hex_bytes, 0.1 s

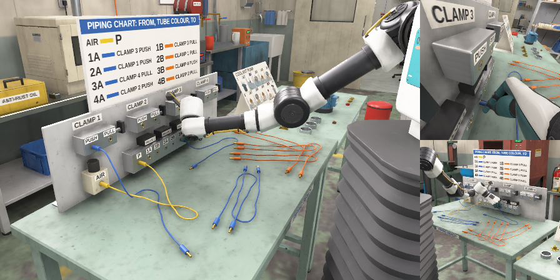R -90 467 1131, -41 87 27, 55 0 84, 0, tips 5 54 120, 20 33 118, 6 48 65, -11 43 56, -22 42 51. Base. Camera 528, 0 38 92, 100 -1 0

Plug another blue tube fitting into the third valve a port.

800800800800800800FFA8008008007FF816810800800800800800800800800800800800800
